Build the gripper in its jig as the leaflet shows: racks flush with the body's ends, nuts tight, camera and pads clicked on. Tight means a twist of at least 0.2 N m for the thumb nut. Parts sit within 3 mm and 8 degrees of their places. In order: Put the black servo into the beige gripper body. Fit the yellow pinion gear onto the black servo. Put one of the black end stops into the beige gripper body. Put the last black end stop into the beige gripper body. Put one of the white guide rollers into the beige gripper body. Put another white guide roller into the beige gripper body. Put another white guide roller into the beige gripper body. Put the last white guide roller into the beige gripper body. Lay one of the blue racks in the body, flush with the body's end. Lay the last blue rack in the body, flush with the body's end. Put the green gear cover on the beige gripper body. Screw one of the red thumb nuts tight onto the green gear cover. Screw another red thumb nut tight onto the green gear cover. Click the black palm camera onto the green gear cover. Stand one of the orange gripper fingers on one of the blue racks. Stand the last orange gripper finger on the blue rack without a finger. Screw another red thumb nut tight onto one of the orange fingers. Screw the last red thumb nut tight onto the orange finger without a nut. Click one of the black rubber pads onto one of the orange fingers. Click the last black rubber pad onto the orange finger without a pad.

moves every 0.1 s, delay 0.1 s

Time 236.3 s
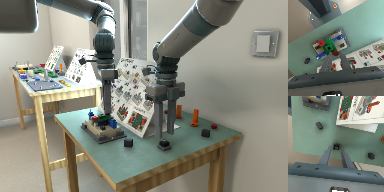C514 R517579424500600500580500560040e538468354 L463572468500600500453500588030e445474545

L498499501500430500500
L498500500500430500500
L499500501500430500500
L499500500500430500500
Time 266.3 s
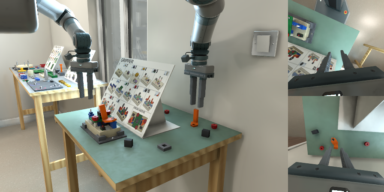C514 R556571481500600500451500587036e537463407 L430571513500600500410500543040e387470579

hold
R500499498 L500499498
R500499497
L500499498
L500499498
hold
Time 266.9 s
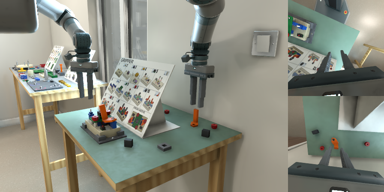C514 R556571480500600500451500587036e537463407 L430571513500600500410500543040e388470579

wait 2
R499501499
R499504499
R498510499
R498514499
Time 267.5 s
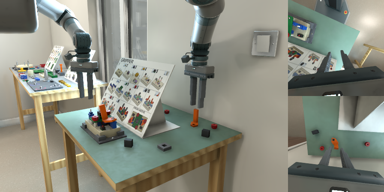C514 R556572480500600500451500587036e537464407 L430571513500600500410500543040e388470578

R498517499
R499517499
R500515499
R500511498
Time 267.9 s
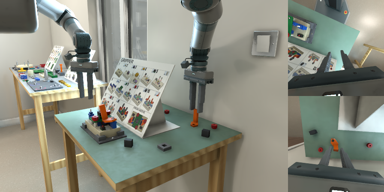C514 R556578481500600500451500587036e536468409 L430571513500600500410500543040e388470578

R499506499
R499501499500500500477
hold
hold
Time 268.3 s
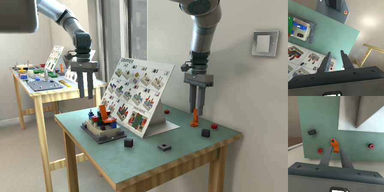C514 R556580480500600499451500587019e535470409 L430571513500600500410500543040e388470578

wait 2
R499496499
R499493499
R499486497
R498480494
